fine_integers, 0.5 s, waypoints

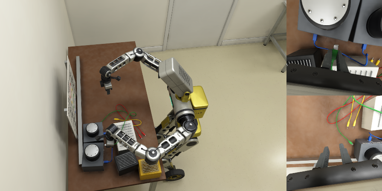R 530 -196 263, 0 0 -100, -19 98 0, 30. L 560 172 149, 17 -1 -98, -9 -100 0, 14. Base. Camera 508 894 1704, -13 -57 -81, -99 16 5
53035,-19618,26279,3028,-31258,-13,2990,56040,17154,14948,31196,-1330,2726,1404,0,0,0

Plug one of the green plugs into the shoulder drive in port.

53022,-19588,26275,3027,-31257,-14,2990,56324,17205,10213,31161,-1466,3005,35,0,0,0
